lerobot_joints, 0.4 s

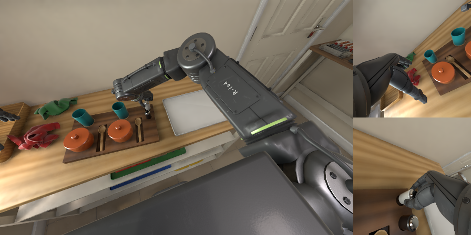R joints 99 -1 -124 75 76 -79 125, 580 -15 925, 0 0 -100, 70 -71 0, 14, tips 12 20 104, 12 56 105, 5 38 53, -8 36 47, -18 35 43. L joints 1 82 21 126 76 -81 33, 432 371 1110, 0 0 -100, -100 0 0, 81, tips 13 10 103, 18 -89 104, 3 -90 105, -11 -90 102, -24 -88 86. Torso joints 745. Base. Head -20 55. Camera 121 -22 1404, 54 -20 -82, -34 -94 0
{"right_j1.pos": 99.3, "right_j2.pos": -0.7, "right_j3.pos": -124.3, "right_j4.pos": 74.7, "right_j5.pos": 75.7, "right_j6.pos": -78.8, "right_j7.pos": 125.1, "right_grip.pos": 18, "right_thumb_x.pos": 11.8, "right_thumb_y.pos": 19.9, "right_thumb_z.pos": 104.5, "right_index_x.pos": 12.4, "right_index_y.pos": 56.0, "right_index_z.pos": 104.9, "right_middle_x.pos": 5.4, "right_middle_y.pos": 37.7, "right_middle_z.pos": 52.9, "right_ring_x.pos": -8.1, "right_ring_y.pos": 35.8, "right_ring_z.pos": 46.7, "right_little_x.pos": -18.2, "right_little_y.pos": 35.4, "right_little_z.pos": 42.8, "left_j1.pos": 1.3, "left_j2.pos": 82.2, "left_j3.pos": 20.6, "left_j4.pos": 126.0, "left_j5.pos": 75.8, "left_j6.pos": -81.5, "left_j7.pos": 33.3, "left_grip.pos": 100, "left_thumb_x.pos": 12.6, "left_thumb_y.pos": 10.4, "left_thumb_z.pos": 103.3, "left_index_x.pos": 17.7, "left_index_y.pos": -89.1, "left_index_z.pos": 104.2, "left_middle_x.pos": 3.3, "left_middle_y.pos": -89.5, "left_middle_z.pos": 105.2, "left_ring_x.pos": -10.6, "left_ring_y.pos": -90.1, "left_ring_z.pos": 102.1, "left_little_x.pos": -23.6, "left_little_y.pos": -87.9, "left_little_z.pos": 85.7, "t1.pos": 745.3, "forward.pos": 0.0, "left.pos": 0.0, "turn_left.pos": 0.0, "pan.pos": -20.1, "tilt.pos": 55.1}

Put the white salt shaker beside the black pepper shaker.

{"right_j1.pos": 98.5, "right_j2.pos": -1.1, "right_j3.pos": -124.5, "right_j4.pos": 74.3, "right_j5.pos": 75.3, "right_j6.pos": -78.6, "right_j7.pos": 125.6, "right_grip.pos": 0, "right_thumb_x.pos": 12.6, "right_thumb_y.pos": 33.9, "right_thumb_z.pos": 101.4, "right_index_x.pos": 14.2, "right_index_y.pos": 43.3, "right_index_z.pos": 101.2, "right_middle_x.pos": 5.4, "right_middle_y.pos": 37.7, "right_middle_z.pos": 52.9, "right_ring_x.pos": -8.1, "right_ring_y.pos": 35.9, "right_ring_z.pos": 46.4, "right_little_x.pos": -17.9, "right_little_y.pos": 35.5, "right_little_z.pos": 43.0, "left_j1.pos": 1.3, "left_j2.pos": 82.2, "left_j3.pos": 20.7, "left_j4.pos": 126.0, "left_j5.pos": 75.8, "left_j6.pos": -81.5, "left_j7.pos": 33.4, "left_grip.pos": 100, "left_thumb_x.pos": 12.6, "left_thumb_y.pos": 10.4, "left_thumb_z.pos": 103.3, "left_index_x.pos": 17.7, "left_index_y.pos": -89.1, "left_index_z.pos": 104.2, "left_middle_x.pos": 3.3, "left_middle_y.pos": -89.5, "left_middle_z.pos": 105.2, "left_ring_x.pos": -10.6, "left_ring_y.pos": -90.1, "left_ring_z.pos": 102.1, "left_little_x.pos": -23.6, "left_little_y.pos": -87.9, "left_little_z.pos": 85.7, "t1.pos": 745.3, "forward.pos": -0.1, "left.pos": 0.1, "turn_left.pos": 0.0, "pan.pos": -19.9, "tilt.pos": 55.1}
